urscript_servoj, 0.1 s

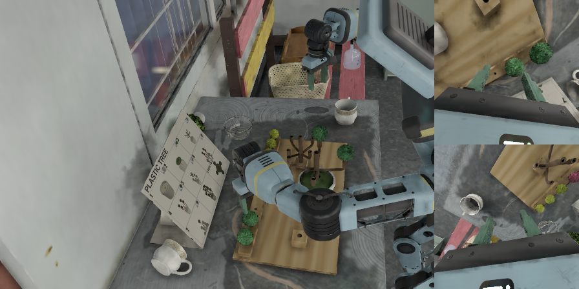R joints 126 64 -86 113 -81 100 -93, 450 -326 271, 0 0 -100, 61 79 0, 56. L joints 111 27 -91 75 87 -86 3, 595 167 131, -1 0 -100, 71 70 -1, 68. Torso joints 410. Base. Camera 315 1057 1164, 30 -71 -63, -95 -27 -14
servoj([2.1993, 1.1205, -1.5070, 1.9749, -1.4168, 1.7367, -1.6150]) # right
rq_move(125) # right
servoj([1.9366, 0.4698, -1.5820, 1.3101, 1.5169, -1.5046, 0.0504]) # left
rq_move(97) # left
set_torso([0.410])
set_base([0.000, 0.000, 0.0000])

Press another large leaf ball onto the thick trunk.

servoj([2.2022, 1.1208, -1.5051, 1.9755, -1.4143, 1.7391, -1.6142]) # right
servoj([1.9244, 0.4453, -1.5955, 1.2139, 1.5120, -1.4722, -0.0192]) # left
set_torso([0.409])
